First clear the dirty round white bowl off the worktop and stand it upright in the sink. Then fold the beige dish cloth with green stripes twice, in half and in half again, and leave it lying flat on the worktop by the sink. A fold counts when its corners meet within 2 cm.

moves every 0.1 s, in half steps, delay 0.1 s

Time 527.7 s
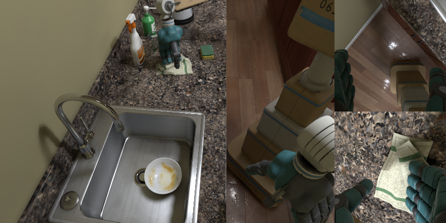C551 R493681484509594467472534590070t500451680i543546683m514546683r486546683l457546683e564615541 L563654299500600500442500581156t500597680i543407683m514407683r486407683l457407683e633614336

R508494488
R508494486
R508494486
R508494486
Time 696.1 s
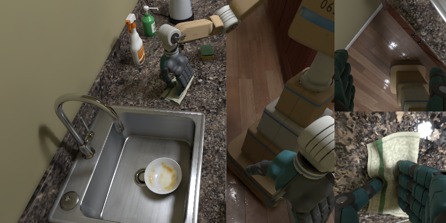C551 R495688447506600497591494458035t500468680i543529683m514529683r486529683l457529683e559635496 L563654299500600500442500581156t500597680i543407683m514407683r486407683l457407683e633614337

Rt500509498i500496499m500496499r500496499l500496499
Rt500513497i500494499m500494499r500494499l500494499
Rt500512497
R504500501t500507499
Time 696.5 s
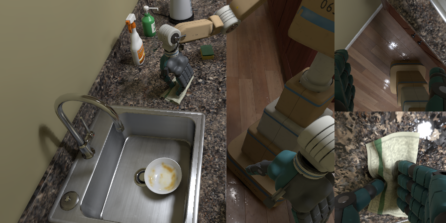C551 R495688447506600497591493458024t500476678i543525683m514525683r486525683l457525683e559635496 L563654299500600500442500581156t500597680i543407683m514407683r486407683l457407683e633614337

Rt500502500
Rt500499501
Rt500497502i500499501m500499501r500499501l500499501
R504498501500500503500
R501498501503500506500t500495502i500501501m500501501r500501501l500501501
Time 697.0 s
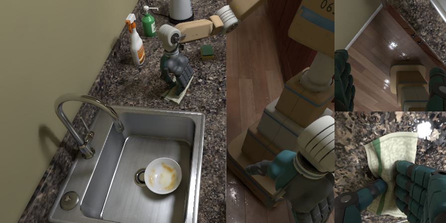C551 R495688447506600497591493458019t500479679i543523683m514523683r486523683l457523683e559635496 L563654299500600500442500581156t500597680i543407683m514407683r486407683l457407683e633614337

R499498501505500507500t500493501i500503500m500503500r500503500l500503500
R497498503503500508500t500487501i500509500m500509500r500509500l500509500
R496498504503500508500t500494501i500503500m500503500r500503500l500503500
R495498506503500508500t500491500i500507500m500507500r500507500l500507500
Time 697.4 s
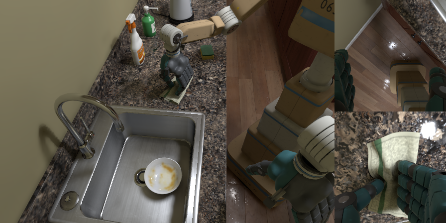C551 R494688448501600499591499458033t500470680i543529683m514529683r486529683l457529683e561636496 L563654299500600500442500581156t500597680i543407683m514407683r486407683l457407683e633614337

R493498505503500508500t500496500
R493496505505500507500t500491500i500511500m500511500r500511500l500511500
R493498505503500506500t500496500i500506500m500506500r500506500l500506500
R493498505502500504500t500492500i500510500m500510500r500510500l500510500
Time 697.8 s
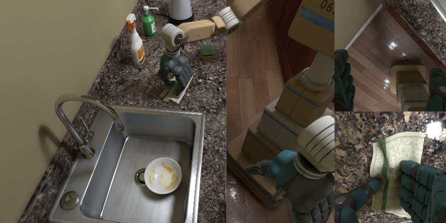C551 R492687448497600502591504458045t500464680i543536683m514536683r486536683l457536683e561636496 L563654299500600500442500581156t500597680i543407683m514407683r486407683l457407683e633614337

R496498504t500488500i500514500m500514500r500514500l500514500
Rt500488500i500515500m500515500r500515500l500515500
Ri500513500m500513500r500513500l500513500
hold
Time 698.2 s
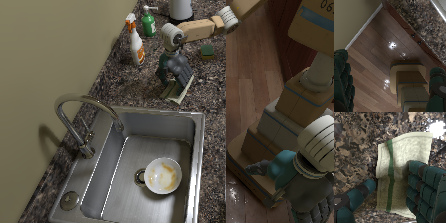C551 R491687449496600502591504458071t500454680i543551683m514551683r486551683l457551683e560636496 L563654299500600500442500581156t500597680i543407683m514407683r486407683l457407683e633614337

hold
Ri500501500m500501500r500501500l500501500
Ri500499500m500499500r500499500l500499500
R504498501i500497500m500497500r500497500l500497500
R504490501500498503500i500496501m500496501r500496501l500496501
R504482501500496503500i500495501m500496501r500495501l500495501
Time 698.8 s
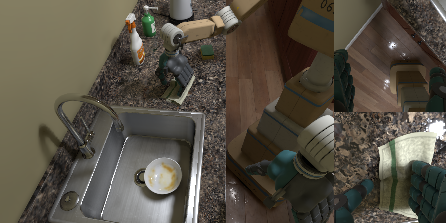C551 R491687449496600502591504458076t500451680i543553683m514553683r486553683l457553683e560636496 L563654299500600500442500581156t500597680i543407683m514407683r486407683l457407683e633614337

R503474500501494501500i500495501m500496501r500496501l500495501
R501468499501490501500m500496500r500496500
R504468498500484500500i500498500l500498500
R504474501501478499500i500498500l500498500
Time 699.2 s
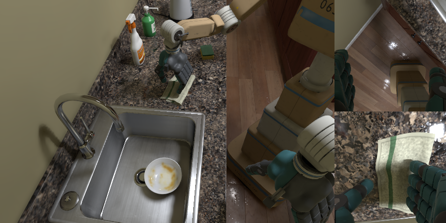C551 R491683449495600502593506463071t500451680i543548684m514548684r486548684l457548684e560635497 L563654299500600500442500581156t500597680i543407683m514407683r486407683l457407683e633614337

R501480501503470500500
R499484499503466500500
R497484500501468499500
R497484503501468499500t500501500m500499500r500499500
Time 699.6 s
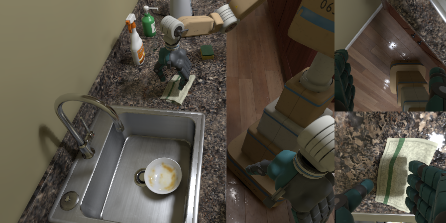C551 R491679449495600502598505484069t500451680i543546684m514546684r486546684l457546684e558634497 L563654299500600500442500581156t500597680i543407683m514407683r486407683l457407683e633614337

R497486503501466499500
R497488503503466500500
R497488503503468500500
R499490504501468499500i500499500l500499500
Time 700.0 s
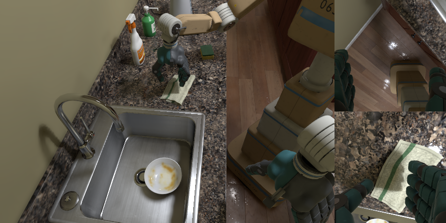C551 R490676449496600502599504509068t500452680i543546684m514546684r486546684l457546684e557632497 L563654299500600500442500581156t500597680i543407683m514407683r486407683l457407683e633614337

R499492504500466500500m500499500r500499500
R497494503500466500500
R497494503503468500500
R496492502503468500500
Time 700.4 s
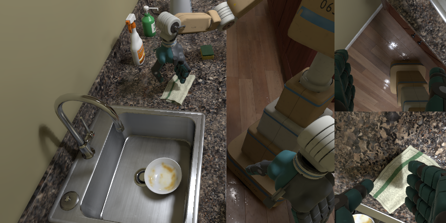C551 R488675450496600502593503537068t500452680i543545684m514545684r486545684l457545684e555631497 L563654299500600500442500581156t500597680i543407683m514407683r486407683l457407683e633614337

R497494503501466499500t500504500i500498500m500498500r500498500l500498500
R497496503501466499500t500503500i500497500m500497500r500497500l500497500
R497496503501468501500t500503500i500498500m500498500r500498500l500498500
R497496503501468501500t500501500
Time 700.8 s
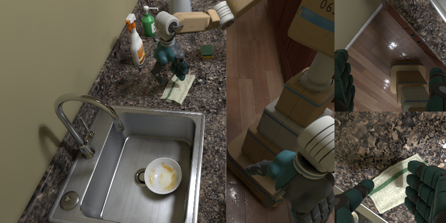C551 R487675451496600503582502557065t500453680i543544684m514544684r486544684l457544684e555630497 L563654299500600500442500581156t500597680i543407683m514407683r486407683l457407683e633614337

R497496506501468499500t500502500i500499500m500499500r500499500l500499500
R497496506501468499500t500501500
R497498506501466501500t500502500
R499498504501466501500t500505499i500497499m500497499r500497499l500497499
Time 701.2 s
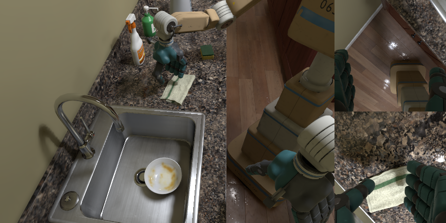C551 R486675452496600503565500576063t500454680i543543684m514543684r486543684l457543684e554629498 L563654299500600500442500581156t500597680i543407683m514407683r486407683l457407683e633614337

R499498504501468499500t500503500
R497498503501468499500t500503500
R497498503503466500500t500500501i500499500m500499500r500499500l500499500
R499498504503466500500t500501500i500500501m500500501r500500501l500500501
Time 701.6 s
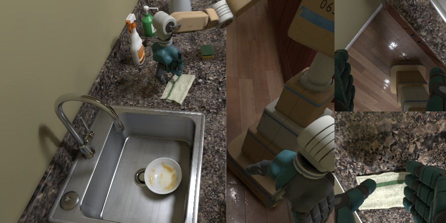C551 R484676453496600503544499590057t500457680i543540683m514540683r486540683l457540683e554629498 L563654299500600500442500581156t500597680i543407683m514407683r486407683l457407683e633614337

R499500504500468500500t500505499i500499500m500499500r500499500l500499500
R500500506500468500500t500503500i500497500m500497500r500497500l500497500
R500504506503466500500t500503500i500498500m500498500r500498500l500498500
R499506504503468500500t500500501i500499500m500499500r500499500l500499500
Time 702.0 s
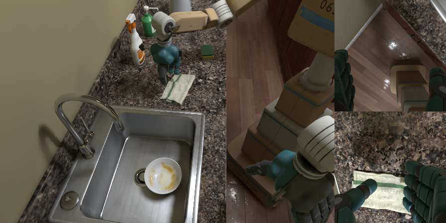C551 R483677454496600503516498599053t500460680i543539683m514539683r486539683l457539683e554629498 L563654299500600500442500581156t500597680i543407683m514407683r486407683l457407683e633614337

R500508503500472500500t500501500
R501506501500476500500t500505499i500498500m500498500r500498500l500498500
R503504503503482500500t500502500i500497500m500497500r500497500l500497500
R501500501501488501500t500503500i500499500m500499500r500499500l500499500
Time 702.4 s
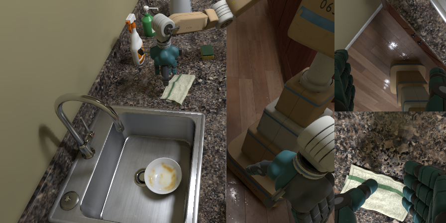C551 R483679455496600503497497600052t500461680i543538683m514538683r486538683l457538683e554629499 L563654299500600500442500581156t500597680i543407683m514407683r486407683l457407683e633614337

Rt500500501
Rt500501500i500499500m500499500r500499500l500499500
Rt500499500i500498500m500498500r500498500l500498500
hold
Rt500496500i500502500m500502500r500502500l500502500
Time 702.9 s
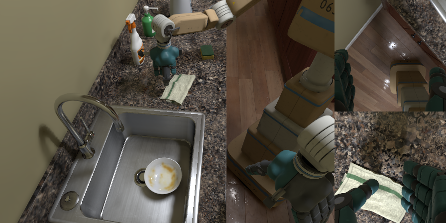C551 R482680455495600503491496600047t500462680i543535683m514535683r486535683l457535683e554629498 L563654299500600500442500581156t500597680i543407683m514407683r486407683l457407683e633614337

R504496498500502500500t500497500
R504498498500504500500t500496500i500504500m500504500r500504500l500504500
R501500496500506500500t500492500i500508500m500508500r500508500l500508500
R498500496500510500500t500496500i500503500m500503500r500503500l500503500
R498498496497510500500t500492500i500507500m500507500r500507500l500507500
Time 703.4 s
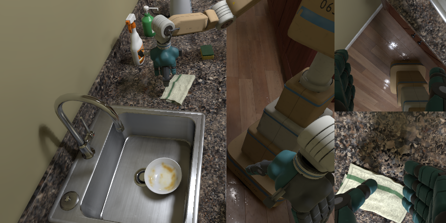C551 R482680454496600503494496600055t500459680i543540683m514540683r486540683l457540683e554629498 L563654299500600500442500581156t500597680i543407683m514407683r486407683l457407683e633614337

R500498497497510500500t500496500i500502500m500502500r500502500l500502500
R501500499499512501500t500492500i500507500m500507500r500507500l500507500
R501500496499512501500t500496500i500503500m500503500r500503500l500503500
R501500496500512500500t500492500i500507500m500507500r500507500l500507500
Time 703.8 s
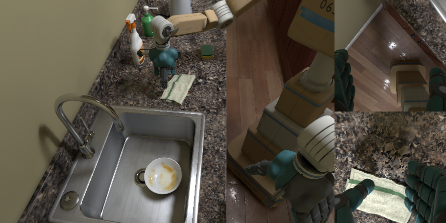C551 R481681453496600502502498600066t500453680i543545683m514545683r486545683l457545683e554629497 L563654299500600500442500581156t500597680i543407683m514407683r486407683l457407683e633614337

R501500496500512500500t500497500i500503500m500503500r500503500l500503500
R500500497499510501500t500492500i500507500m500507500r500507500l500507500
R499500499499508501500t500496500i500503500m500503500r500503500l500503500
R500498500500506500500t500492500i500507500m500507500r500507500l500507500
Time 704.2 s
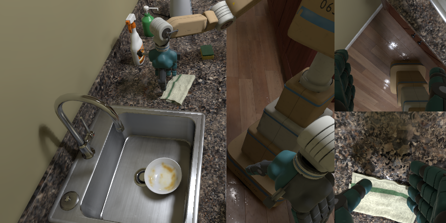C551 R481682452496600502511498599077t500447680i543550683m514550683r486550683l457550683e553629496 L563654299500600500442500581156t500597680i543407683m514407683r486407683l457407683e633614337

R501496499500504500500t500488500i500511500m500511500r500511500l500511500
Rt500484500i500516500m500516500r500516500l500516500
Rt500481500i500518500m500518500r500518500l500518500
Rt500481500i500518500m500518500r500518500l500518500
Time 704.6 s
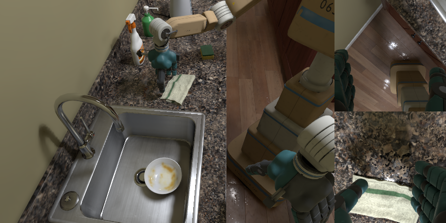C551 R480682452496600502514498599099t500437681i543562684m514562684r486562684l457562684e553629495 L563654299500600500442500581156t500597680i543407683m514407683r486407683l457407683e633614337

R503496500t500485500
hold
hold
hold
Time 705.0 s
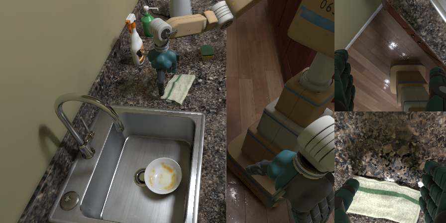C551 R480682452496600502514498599133t500420681i543579684m514579684r486579684l457579684e553629495 L563654299500600500442500581156t500597680i543407683m514407683r486407683l457407683e633614337

R503500500
R504504498
R504506498
R503506500
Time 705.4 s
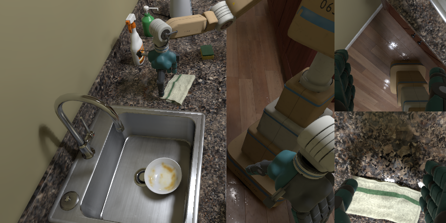C551 R480684452496600502514499599136t500418681i543579684m514579684r486579684l457579684e553629495 L563654299500600500442500581156t500597680i543407683m514407683r486407683l457407683e633614337

R503506500
R504506498
R504506498
R504506498
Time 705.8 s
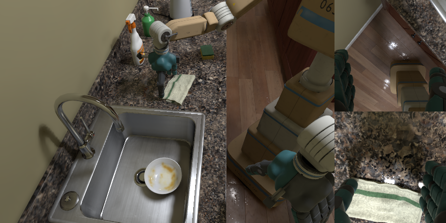C551 R480686452496600502514498599136t500417681i543579684m514579684r486579684l457579684e554630494 L563654299500600500442500581156t500597680i543407683m514407683r486407683l457407683e633614337

R504506501
R504504501
R503504500
R503504500
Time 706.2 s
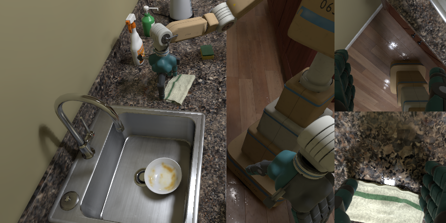C551 R480688452496600502514499599136t500417681i543579684m514579684r486579684l457579684e554630494 L563654299500600500442500581156t500597680i543407683m514407683r486407683l457407683e633614337

hold
R504496501
hold
Rt500500499
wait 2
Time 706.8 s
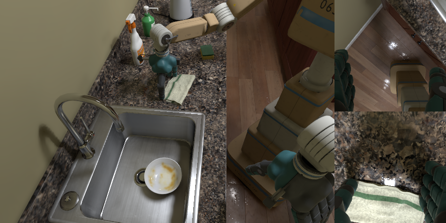C551 R480688452496600502514499599136t500417680i543579684m514579684r486579684l457579684e554630494 L563654299500600500442500581156t500597680i543407683m514407683r486407683l457407683e633614337

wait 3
R503498500
hold
R503498500t500502501
Rt500505501i500499500m500499500r500499500l500499500
R503500500499498501500t500509502i500497500m500497500r500497500l500497500
Rt500514503i500495501m500495501r500495501l500495501
R504498501501498501500t500520502i500492501m500492501r500492501l500492501
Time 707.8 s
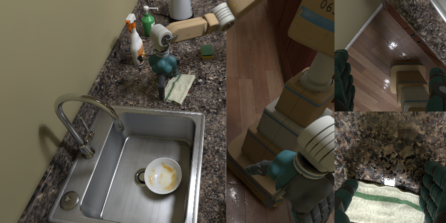C551 R480689452496600502514499599133t500420680i543579684m514579684r486579684l457579684e554630494 L563654299500600500442500581156t500597680i543407683m514407683r486407683l457407683e633614337

Rt500523502i500490502m500490502r500490502l500490502
R506502500500498500500t500520501i500491501m500491501r500491501l500491501
R504502501500498500500t500517499i500491500m500491500r500491500l500491500
R504500501501498501500t500514499i500491500m500491500r500491500l500491500
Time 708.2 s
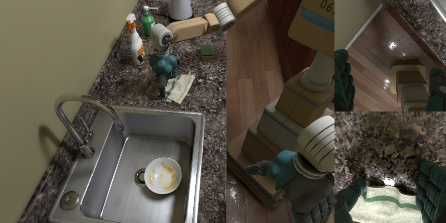C551 R480688451496600501512499599103t500440683i543569685m514569685r486569685l457569685e554630494 L563654299500600500442500581156t500597680i543407683m514407683r486407683l457407683e633614337

R504500501501498501500t500511498i500491499m500491499r500491499l500491499
R506500500500496500500t500506498i500491499m500491499r500491499l500491499
Ri500491499m500491499r500491499l500491499
R506498500500498500500t500501499
